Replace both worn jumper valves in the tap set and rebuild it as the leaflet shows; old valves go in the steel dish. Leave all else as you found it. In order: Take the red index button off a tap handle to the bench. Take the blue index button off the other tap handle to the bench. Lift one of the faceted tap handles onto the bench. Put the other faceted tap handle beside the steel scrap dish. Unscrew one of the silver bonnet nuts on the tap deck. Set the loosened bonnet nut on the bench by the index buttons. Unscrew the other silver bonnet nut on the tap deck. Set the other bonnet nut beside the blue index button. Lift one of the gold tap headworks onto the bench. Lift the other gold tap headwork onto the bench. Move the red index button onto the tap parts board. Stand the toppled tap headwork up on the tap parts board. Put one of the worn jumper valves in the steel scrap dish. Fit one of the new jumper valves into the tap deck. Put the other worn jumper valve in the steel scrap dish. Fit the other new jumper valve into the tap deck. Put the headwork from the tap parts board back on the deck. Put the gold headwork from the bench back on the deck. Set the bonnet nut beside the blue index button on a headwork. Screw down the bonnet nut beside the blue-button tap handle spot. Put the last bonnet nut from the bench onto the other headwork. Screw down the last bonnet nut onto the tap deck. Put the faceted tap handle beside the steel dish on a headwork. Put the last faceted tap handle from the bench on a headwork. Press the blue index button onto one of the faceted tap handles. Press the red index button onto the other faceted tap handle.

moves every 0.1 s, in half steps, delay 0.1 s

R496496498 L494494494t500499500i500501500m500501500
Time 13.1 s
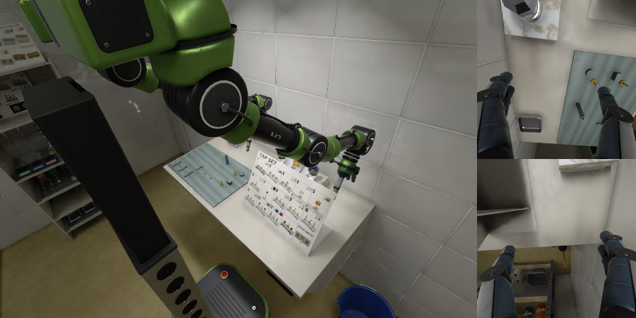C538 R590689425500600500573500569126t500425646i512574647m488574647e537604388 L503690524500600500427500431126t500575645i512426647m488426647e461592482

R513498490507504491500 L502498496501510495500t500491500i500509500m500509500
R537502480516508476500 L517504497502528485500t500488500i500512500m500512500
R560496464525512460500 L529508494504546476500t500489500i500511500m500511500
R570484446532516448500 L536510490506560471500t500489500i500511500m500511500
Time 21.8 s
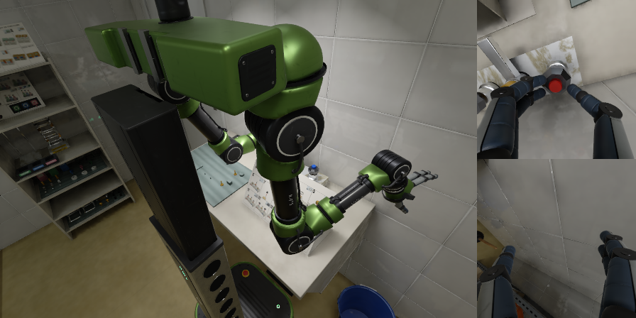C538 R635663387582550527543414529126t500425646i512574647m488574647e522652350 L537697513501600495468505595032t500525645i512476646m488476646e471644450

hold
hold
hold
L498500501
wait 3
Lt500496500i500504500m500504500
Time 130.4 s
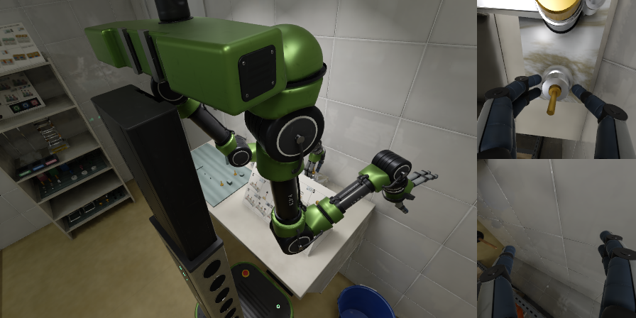C538 R635663387582550527543414529126t500425646i512574647m488574647e522652350 L573711474493600495578509562047t500533646i512469646m488469647e481641441

hold
hold
Lt500495500i500504500m500504500
Li500505500m500505500
Lt500494500m500505500
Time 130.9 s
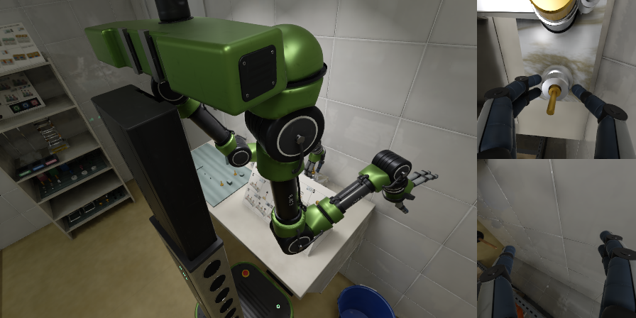C538 R635663387582550527543414529126t500425646i512574647m488574647e522652350 L573711474493600495579509560046t500532646i512469646m488469647e481641441

Lt500494500i500505500m500505500
Lt500494500i500505500m500505500
Lt500499500i500501500m500501500
Lt500493498i500504499m500505499
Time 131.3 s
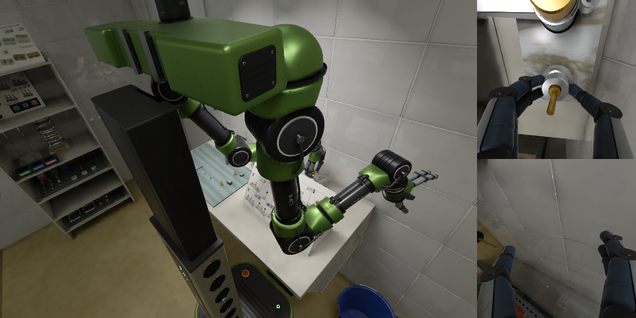C538 R635663387582550527543414529126t500425646i512574647m488574647e522652350 L573711474493600495579509560036t500526646i512474647m488474647e481641441

Lt500487495i500509497m500509497
L497500499502496499500t500483493i500513496m500513496
L497498499502478499500t500484494
L496498500501452497500t500484495i500513497m500513497
L496498500499418498500
L496498500499390498500
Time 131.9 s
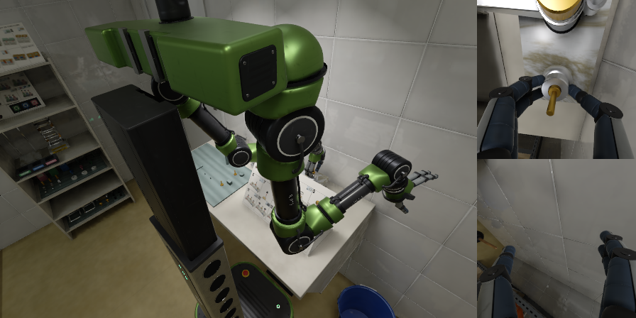C538 R635663387582550527543414529126t500425646i512574647m488574647e522652350 L573711474494600494573509567033t500525645i512475646m488475646e481641440

L496498500500368500500
L494498501500356500500
L495498499501350502500
L495498499501348502500
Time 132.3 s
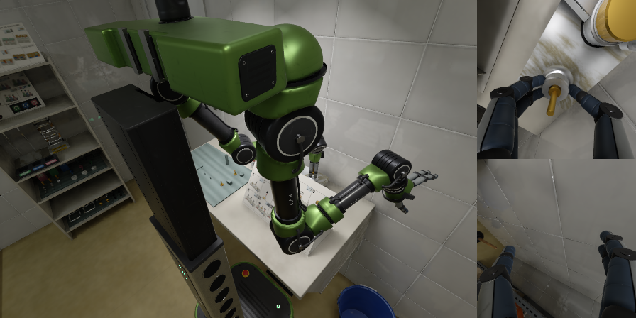C538 R635663387582550527543414529126t500425646i512574647m488574647e522652350 L573711474499600490520510597033t500525645i512475646m488475647e487638440

L495498499501348502500
L495498499501350502500
L495498499501368502500
L496498498499392503500
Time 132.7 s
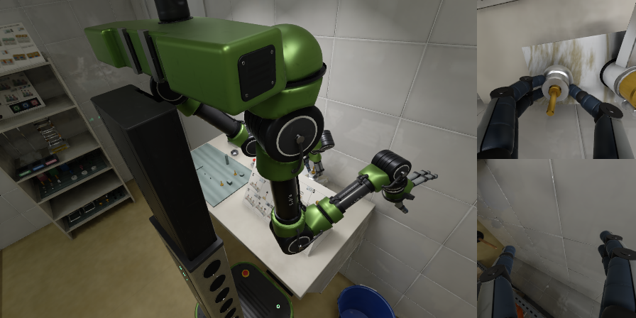C538 R635663387582550527543414529126t500425646i512574647m488574647e521652350 L572711474506599492444510582033t500525645i512475646m488475647e498630443

L496498498499428503500
hold
hold
hold
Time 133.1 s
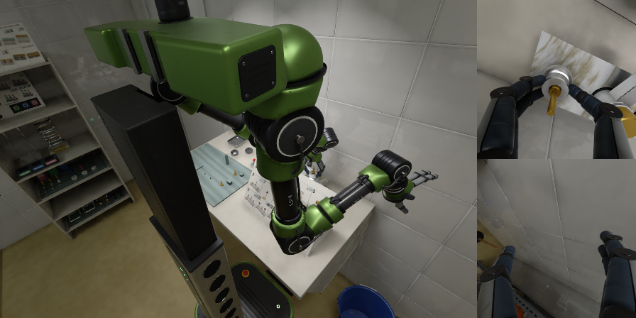C538 R635663387582550527543414529126t500425646i512574647m488574647e522652350 L572711474508600496412509548033t500525645i512475646m488475647e505623446

hold
L497498499
Lt500488496i500509497m500509497
L497498499500504500500t500496499i500503499m500503499
L497500499500512500500t500501500i500499500m500499500
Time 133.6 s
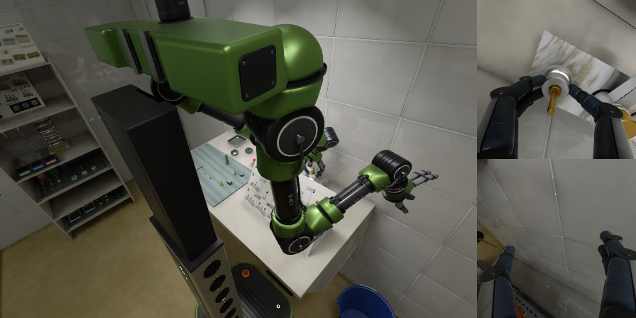C538 R635663387582550527543414529126t500425646i512574647m488574647e522652350 L572711474508600496411509545033t500525645i512475646m488475647e506622446

L497500499500532500500t500502500i500498500m500498500
L497500499500554500500t500503500i500497500m500497500
L498500501500584500500t500504500i500496500m500496500
L498498501502610499500t500505500i500495500m500495500
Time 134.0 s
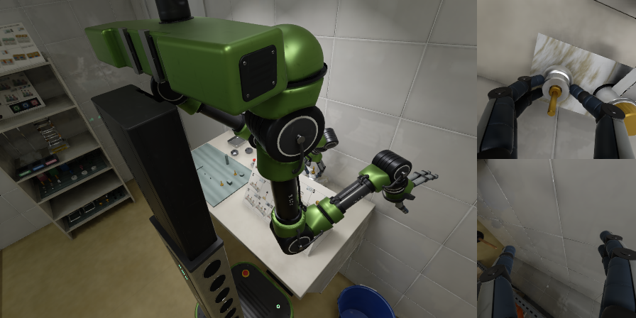C538 R635663387582550527543414529126t500425646i512574647m488574647e522652350 L572711474507600495421509560039t500529645i512473646m488473647e504624445

L498498501502628499500
L498498501502640499500t500502500i500498500m500498500
L498496501502644499500
L498498501502648499500
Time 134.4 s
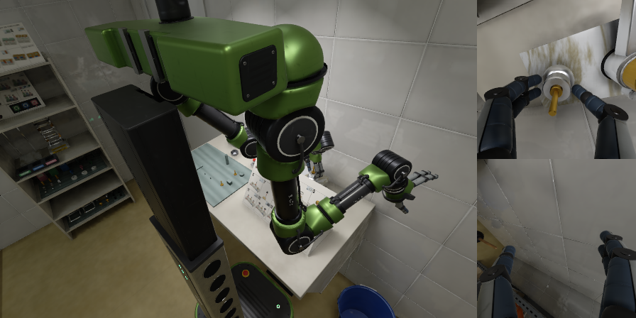C538 R635663387582550527543414529126t500425646i512574647m488574647e522652350 L573711474502600491476510597047t500533645i512469646m488469647e495632442

L498498501502648499500
L499498503503644498500
L499498503503628498500
L499498503502604496500
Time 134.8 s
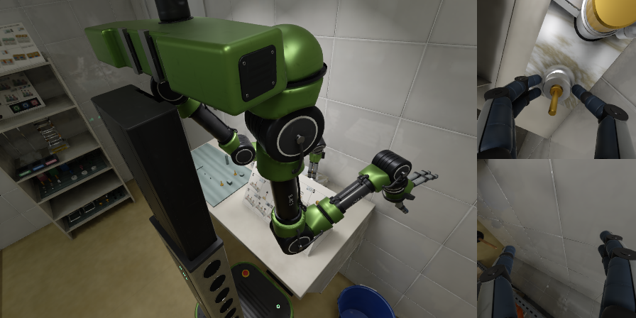C538 R635663387582550527543414529126t500425646i512574647m488574647e522652350 L573711474495599491551510586047t500533645i512469646m488469647e485639440

L499496503502568496500
L498498501501538497500
hold
hold
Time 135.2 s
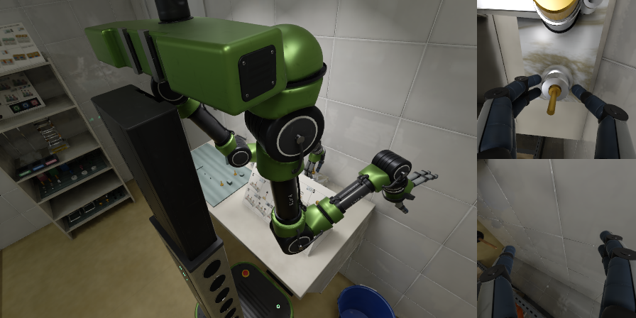C538 R635663387582550527543414529126t500425646i512574647m488574647e522652350 L573711474493600495579508561047t500533645i512469646m488469647e481642441

hold
hold
Lt500496500i500504500m500504500
Lm500505500
Lt500496500i500505500m500505500
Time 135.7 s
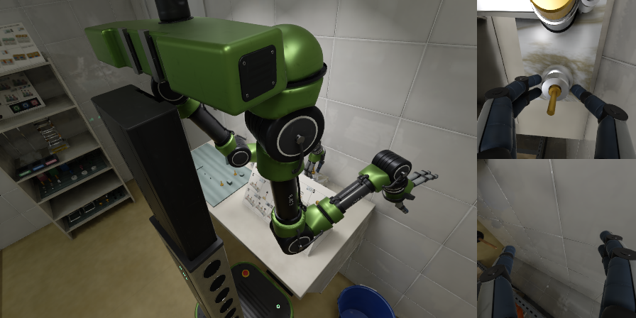C538 R635663387582550527543414529126t500425646i512574647m488574647e522652350 L573711474493600495580508560044t500531645i512470646m488470647e481642441

Lt500496500i500505500m500505500
Lt500496500i500505500m500505500
Lt500496500i500499500m500505500
L498498501500496500500t500498500i500502500m500502500
L497498502500476500500t500492498i500507498m500506498
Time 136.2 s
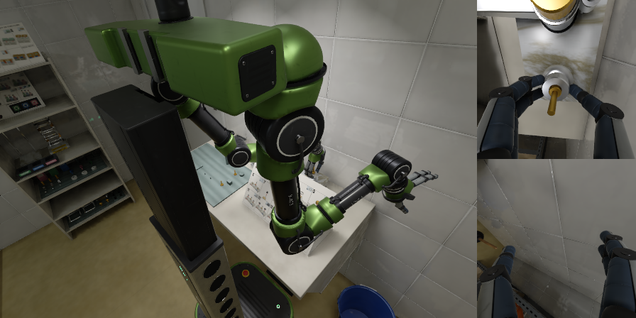C538 R635663387582550527543414529126t500425646i512574647m488574647e522652350 L573711474493600495580509560036t500527645i512474647m488475647e481642441

L497496502500452500500t500487496i500512497m500511497
L496496500500418500500t500490497i500509498m500509497
L496496500500390500500t500489497i500509498m500510497
L494496501500368500500t500488497i500509498
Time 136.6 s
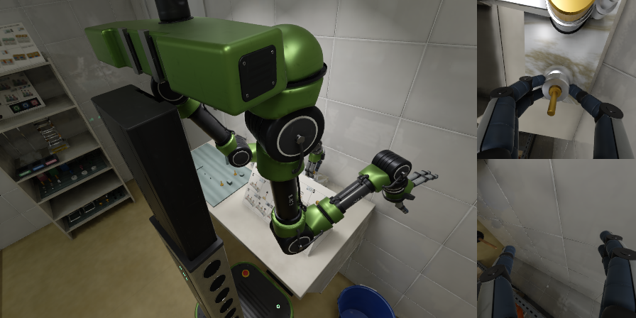C538 R635663387582550527543414529126t500425646i512574647m488574647e522652350 L573711474494600493566509575033t500526645i512475646m488476647e482641440

L494496501501356502500t500486496i500510497m500511497
L494496501501350502500t500484495i500511497m500512497
L494496501503348501500i500512497
L495496499503348501500
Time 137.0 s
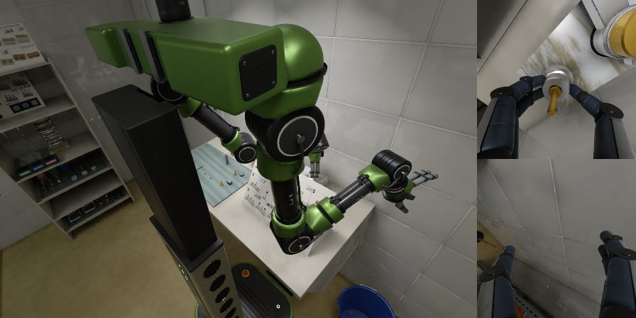C538 R635663387582550527543414529126t500425646i512574647m488574647e521652350 L573711474500599490500510599033t500526645i512476646m488476646e490636441

L495496499501350502500
L495496499501368502500
L495496499499392503500
L495496499499428503500
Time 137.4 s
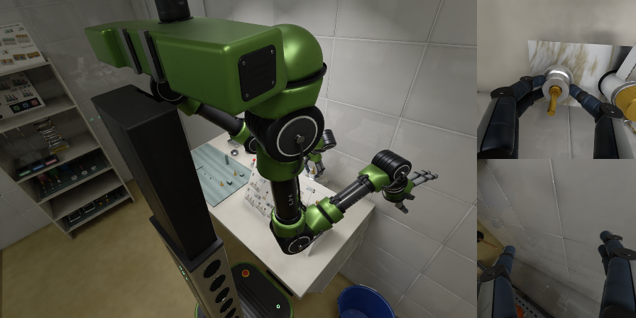C538 R635663387582550527543414529126t500425646i512574647m488574647e521652350 L572711474507600494429509570032t500526645i512476646m488476647e501627444

hold
L496496500
hold
hold
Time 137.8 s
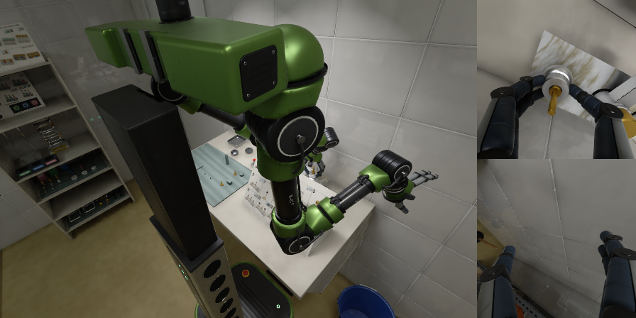C538 R635663387582550527543414529126t500425646i512574647m488574647e521652350 L572711474508600496411508546032t500526645i512476646m488476647e505622446

hold
L497498499500504500500t500488496i500509497m500510497
L497498499500514500500t500496499i500503499m500503499
L497498499500532500500t500501500i500499500m500499500
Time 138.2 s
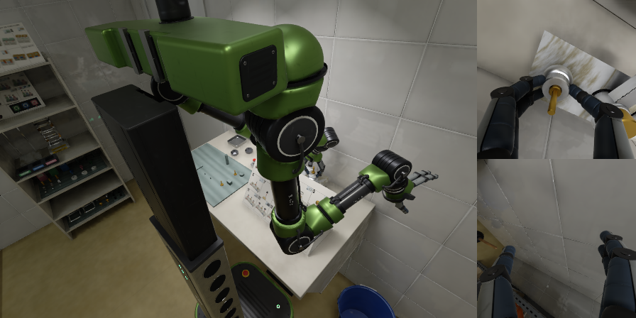C538 R635663387582550527543414529126t500425646i512574647m488574647e521652350 L572711474508600496412508546033t500526645i512476646m488476647e506622446

L498498501500554500500t500502500i500498500m500498500
L498498501500584500500t500503500i500497500m500497500
L498498501500610500500t500504500i500496500m500496500
L498498501500628500500t500505500i500495500m500494500
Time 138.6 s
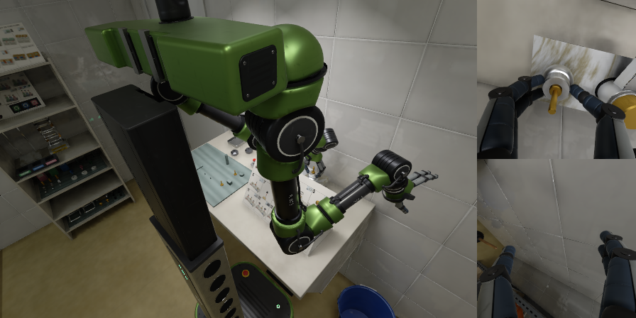C538 R635663387582550527543414529126t500425646i512574647m488574647e521652350 L573711474506600493429509570039t500529645i512473647m488473647e503625445

L498498501502640499500
L497498502502644499500t500502500m500497500
L497498502502646499500
L497498502502648499500
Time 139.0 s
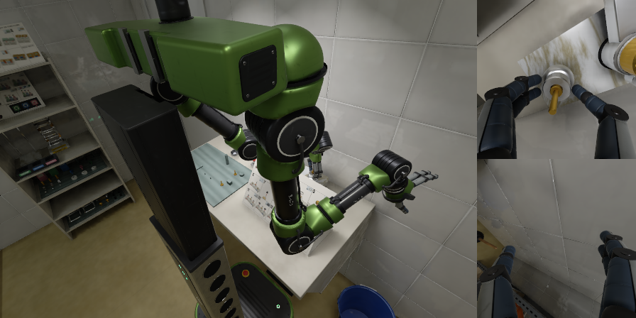C538 R635663387582550527543414529126t500425646i512574647m488574647e521652350 L573711474500600490495510599047t500533645i512469647m488469647e493634441

L498498501501644497500
L500498500502628496500
L501496502502604496500
L499496503502570496500
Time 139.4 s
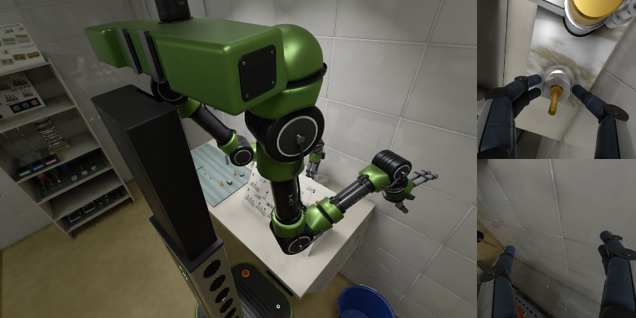C538 R635663387582550527543414529126t500425646i512574647m488574647e522652350 L573711474493599492563510577047t500533645i512468647m488468647e484640440

hold
L498498501
hold
hold
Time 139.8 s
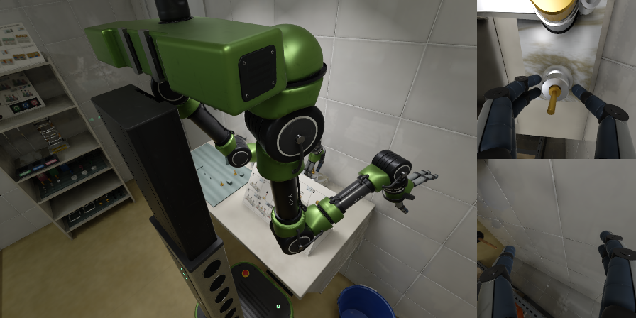C538 R635663387582550527543414529126t500425646i512574647m488574647e522652350 L573710474493600495579509560047t500533645i512468647m488468647e481642441

hold
Lt500496501i500504500m500505500
Li500505500
Lt500496500i500505500m500505500
Lt500495500i500505500m500505500
Lt500494500i500505500m500505500
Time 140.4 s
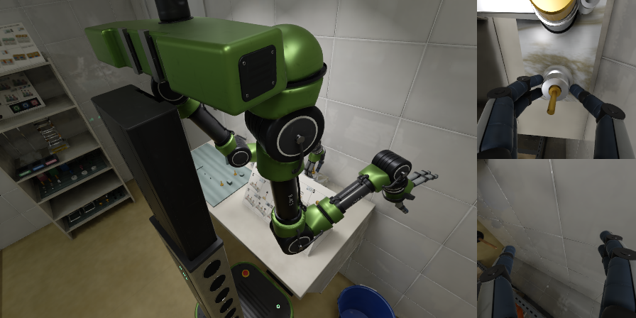C538 R635663387582550527543414529126t500425646i512574647m488574647e522652350 L573710474493600495579509560040t500529646i512472647m488473647e481642441

Li500500499m500502500
Lt500497499i500503499m500503499
Lt500491497i500508498m500508498
Lt500485494i500513497m500513496
Lt500484495i500514497m500514496
L497498499500496500500t500484495m500514496
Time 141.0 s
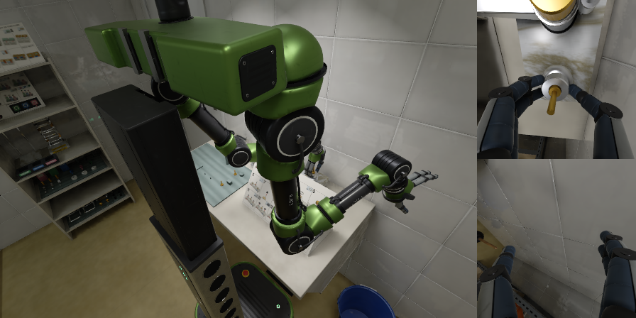C538 R635663387582550527543414529126t500425646i512574647m488574647e522652350 L573711474493600495579509560034t500525645i512474646m488475647e481642441

L497498499500478500500
L497496499500452500500
L496496500500418500500
L496498500500388500500
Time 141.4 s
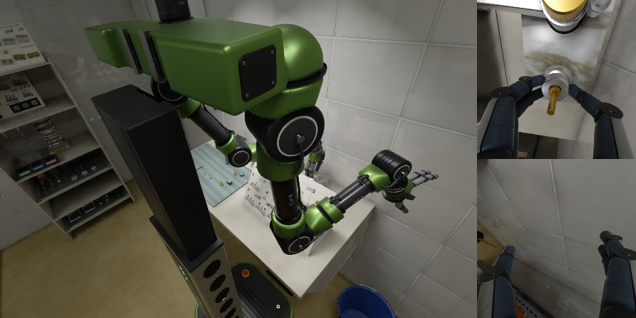C538 R635663387582550527543414529126t500425646i512574647m488574647e522652350 L573710474494600494570509571033t500525645i512475647m488475647e482641440

L496498500500368500500
L496498500502356499500
L495496499503350501500
L495496499503348501500
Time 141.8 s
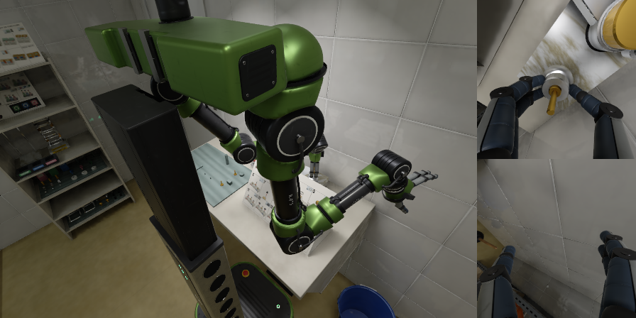C538 R635663387582550527543414529126t500425646i512574647m488574647e521652350 L573710474499600490510510599033t500526645i512475647m488476647e488638440

L495496499501348502500
L495496499501350502500
L495496499501368502500
L495496499499390503500
